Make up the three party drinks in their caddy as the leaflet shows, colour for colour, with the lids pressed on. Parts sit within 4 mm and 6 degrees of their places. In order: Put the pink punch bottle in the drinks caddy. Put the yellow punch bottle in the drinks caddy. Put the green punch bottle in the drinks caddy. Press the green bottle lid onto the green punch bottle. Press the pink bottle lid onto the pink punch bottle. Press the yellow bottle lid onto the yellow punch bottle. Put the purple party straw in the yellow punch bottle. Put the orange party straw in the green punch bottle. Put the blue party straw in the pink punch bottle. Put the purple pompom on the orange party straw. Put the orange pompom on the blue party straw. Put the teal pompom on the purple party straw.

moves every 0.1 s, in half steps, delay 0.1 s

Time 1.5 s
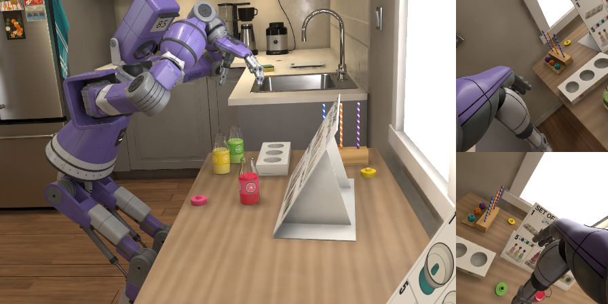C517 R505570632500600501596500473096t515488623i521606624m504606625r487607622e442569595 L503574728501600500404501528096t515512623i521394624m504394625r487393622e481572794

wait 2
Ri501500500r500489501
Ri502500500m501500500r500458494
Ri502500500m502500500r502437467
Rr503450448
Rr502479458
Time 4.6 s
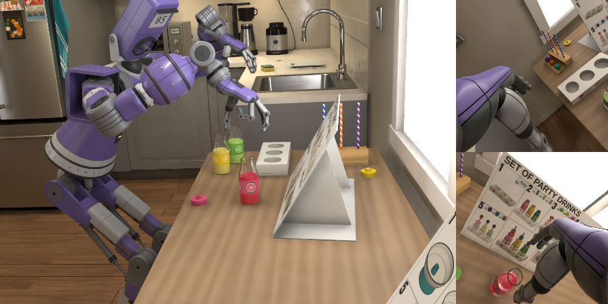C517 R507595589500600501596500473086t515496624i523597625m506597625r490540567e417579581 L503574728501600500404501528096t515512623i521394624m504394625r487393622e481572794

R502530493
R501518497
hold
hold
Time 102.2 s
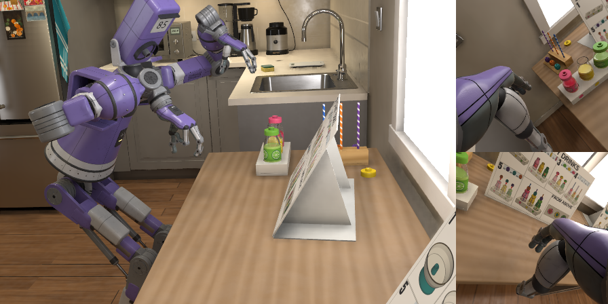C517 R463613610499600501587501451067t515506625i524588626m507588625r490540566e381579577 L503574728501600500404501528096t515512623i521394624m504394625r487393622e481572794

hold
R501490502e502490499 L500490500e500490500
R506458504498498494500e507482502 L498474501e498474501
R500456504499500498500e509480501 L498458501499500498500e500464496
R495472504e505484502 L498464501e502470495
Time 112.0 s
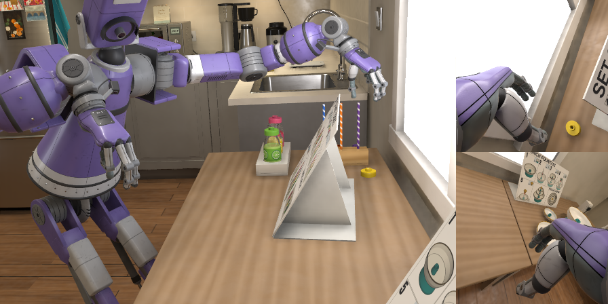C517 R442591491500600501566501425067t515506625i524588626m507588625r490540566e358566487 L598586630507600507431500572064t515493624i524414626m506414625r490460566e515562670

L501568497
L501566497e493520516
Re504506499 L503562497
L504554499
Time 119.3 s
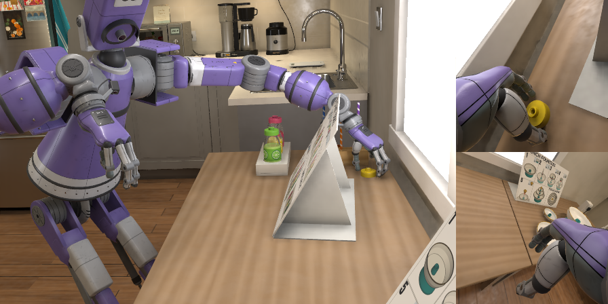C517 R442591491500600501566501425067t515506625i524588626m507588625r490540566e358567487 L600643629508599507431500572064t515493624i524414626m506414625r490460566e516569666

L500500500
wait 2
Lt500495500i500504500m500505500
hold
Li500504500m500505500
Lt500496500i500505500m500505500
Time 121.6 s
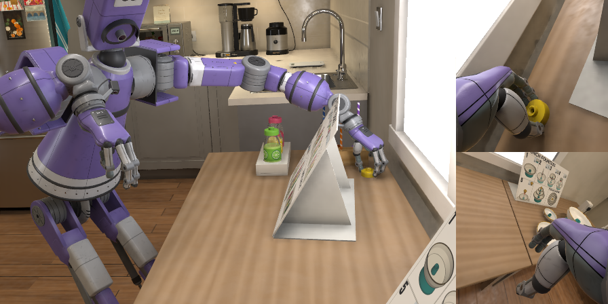C517 R442591491500600501566501425067t515506625i524588626m507588625r490540566e358567487 L600643629508599507431500572038t515481624i524428626m505428625r490460559e516569665

L498480501i497520494
L499474503
L501470502r499499499
L503464501
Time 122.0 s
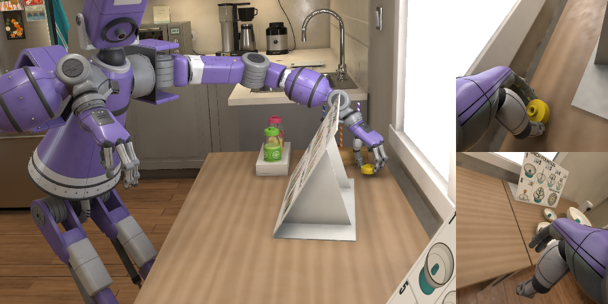C517 R442591491500600501566501425067t515506625i524588626m507588625r490540566e358566487 L600640629508599507431500572037t516481624i524428625m505428625r490459557e516566666

L500464500
L498464501
L498466501
L499466498
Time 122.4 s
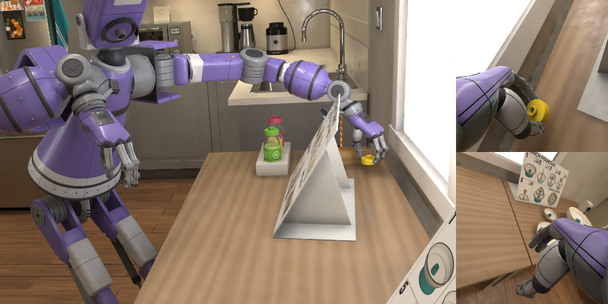C517 R442591491500600501566501425067t515506625i524588626m507588625r490540566e358566487 L600631629508599507431500572037t516481624i524428625m505429625r489458556e515562669

L500468500
L499466498
L500466500
L500464500e499480503
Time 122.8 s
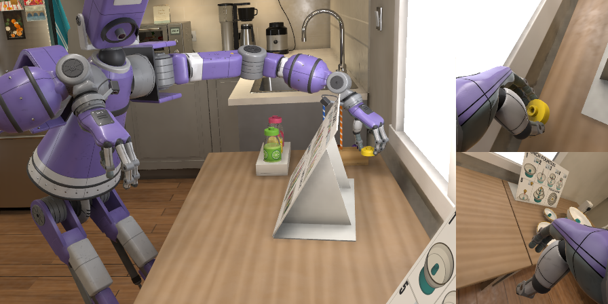C517 R442591491500600501566501425067t515506625i524588626m507588625r490540566e358566487 L600624629508599507431500572037t516481624i524428625m505429625r489458556e515559671

Re500502500 L500464500
L500464500t503462487i498521494r500499500
L501468502
L500464500
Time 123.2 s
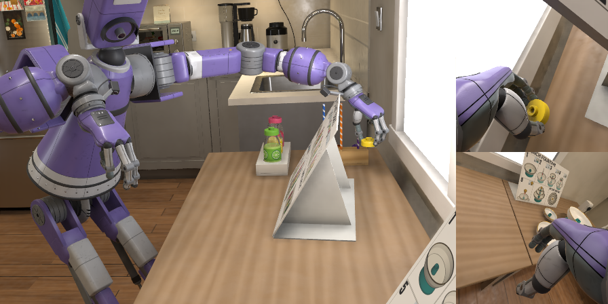C517 R442591491500600501566501425067t515506625i524588626m507588625r490540566e358567487 L600617629508599507431500572037t516481624i524428626m505429625r489457556e514556672

L498468501
L500468500
L502468499
L503476501e499486498
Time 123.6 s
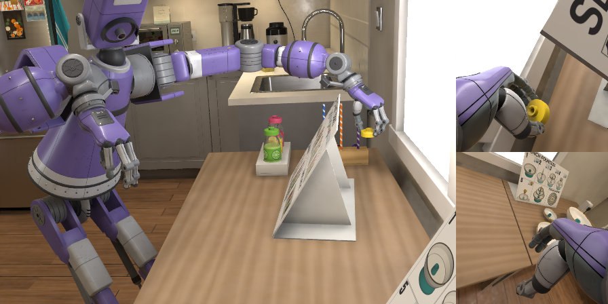C517 R442591491500600501566501425067t515506625i524588626m507588625r490540566e358567487 L600610629508599507431500572037t515481624i525428626m505429625r489457556e514554672

L501482502
L501490502
hold
hold
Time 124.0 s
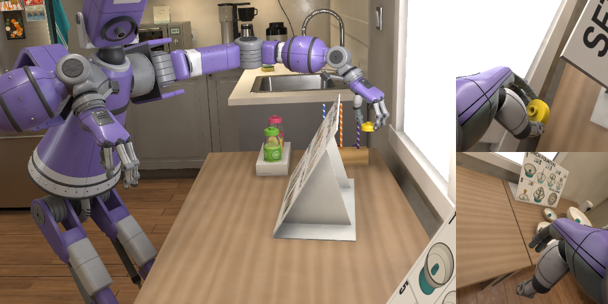C517 R442591491500600501566501425067t515506625i524588626m507588625r490540566e358566487 L600607629508599507431500572037t515481624i525428626m505429625r489457556e514553672

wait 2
L499494498
L499488498
L499476498
L502468499
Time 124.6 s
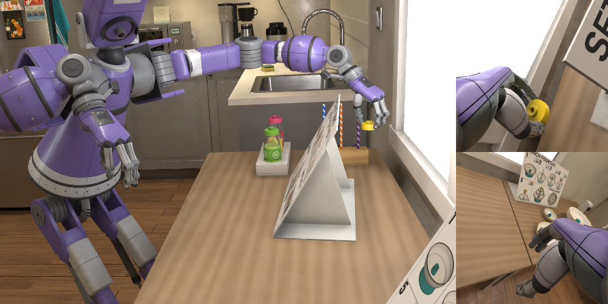C517 R442591491500600501566501425067t515506625i524588626m507588625r490540566e358566487 L600605629508599507431500572037t515481624i525428626m505429625r489457556e514552672

L503454501
L501444502
L497440503
L489442504
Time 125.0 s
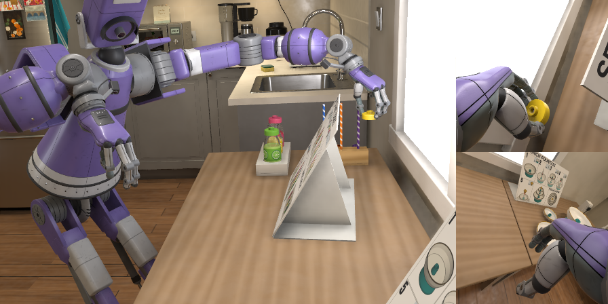C517 R442591491500600501566501425067t515506625i524588626m507588625r490540566e358566487 L601597629508599507431500572037t515481624i525428626m505429625r489457556e514550672

L478448511
L466456518
L451464523
L442470527
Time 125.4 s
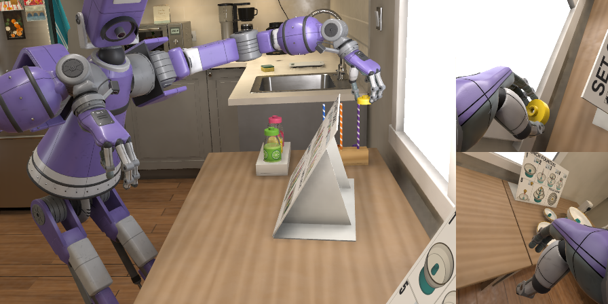C517 R442591491500600501566501425067t515506625i524588626m507588625r490540566e358566487 L595585632508599507431500572037t515481624i525428626m505429625r489457556e509547679

L440478528
L441486530
L442496533501494504500
L444504537503486507500
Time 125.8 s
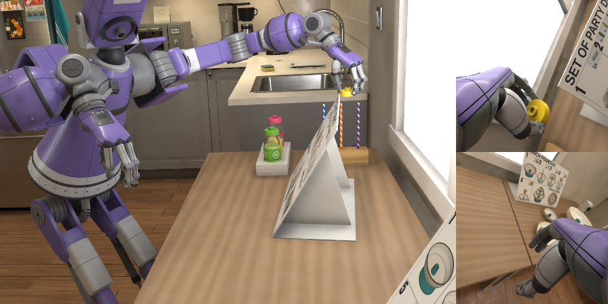C517 R442591491500600501566501425067t515506625i524588626m507588625r490540566e357566487 L584581637508599507431501572037t515481624i525428626m505429625r489457556e503550688

L444510537503482507500
L446512536503482507500i496522493
L445516535505482507500
L447520534506482509500
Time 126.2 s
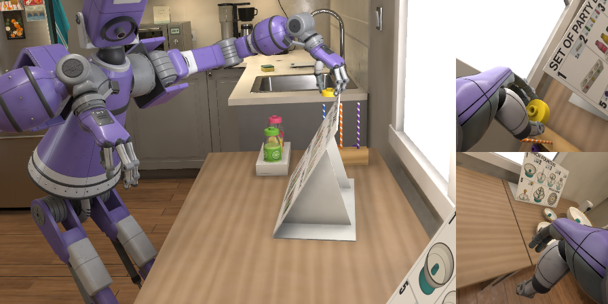C517 R442591491500600501566501425067t515506625i524588626m507588625r490540566e358566487 L571582646503599510422496562037t515481624i524428625m505429625r489457556e493557698

L447522536504482509500
L444524539504482509500
L444522539505482507500
L447520536505482507500
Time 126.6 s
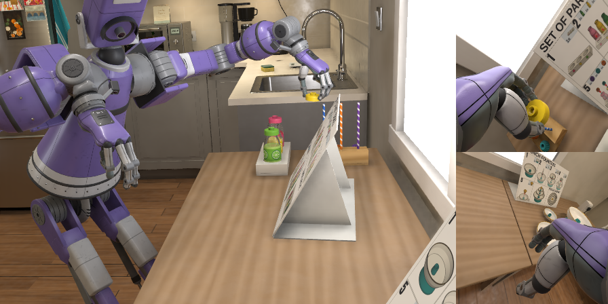C517 R442591491500600501566501425067t515506625i524588626m507588625r490540566e358566487 L559587654496599513415490551037t515481624i523428625m505429625r489457556e484562704

L449518533503482507500
L444518533503482507500
L443516535505482507500
L443516535505482507500e459524516
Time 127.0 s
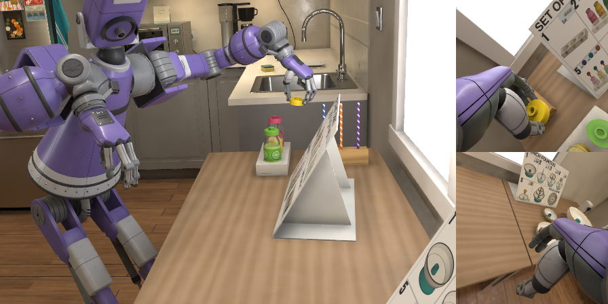C517 R442591491500600501566501425067t515506625i524588626m507588625r490540566e358566487 L547591661490598515409485539037t515481624i523428625m505429625r489457556e475566708

Re500500500 L449520533503484507500
L456524530503486507500e461522511
L467534526
L476546520
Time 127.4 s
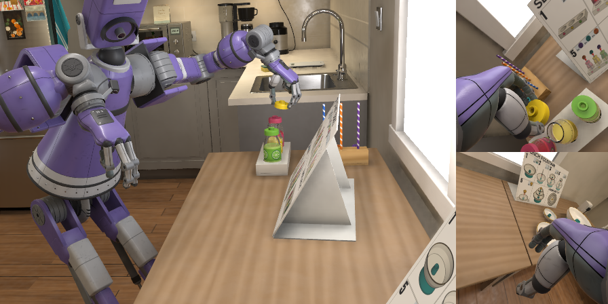C517 R442591491500600501566501425067t515506625i524588626m507588625r490540566e357566487 L537595668484598516406480528037t515481624i523428625m505429625r489457556e466570711

L482544515501498502500
L487538510
L491528506500500500500
L494518502e489512500
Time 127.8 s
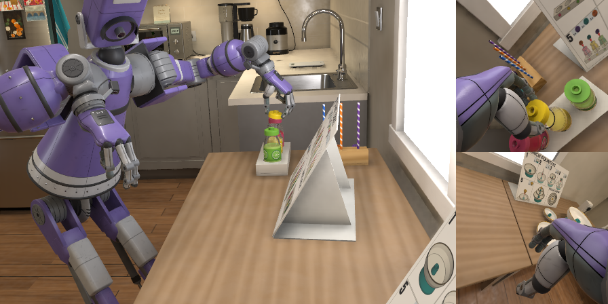C517 R442591491500600501566501425067t515506625i524588626m507588625r490540566e357566487 L533604671483597516406479527037t515481624i523428625m505429625r489457556e461572712

L498508501
hold
hold
hold
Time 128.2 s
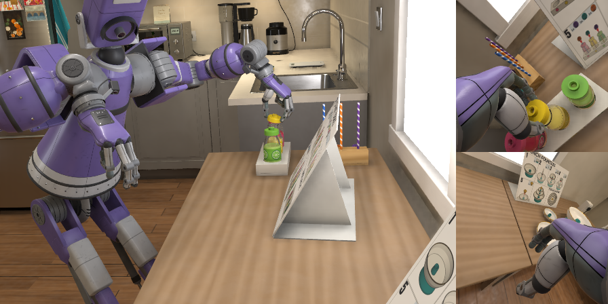C517 R442591491500600501566501425067t515506625i524588626m507588625r490540566e357566487 L533606671483597516406479527037t515481624i523428625m505429625r489457556e460573712

hold
L500500500498500501500
L502504499496500501500
L502508499494500500500
L502510499
L500510500496500501500
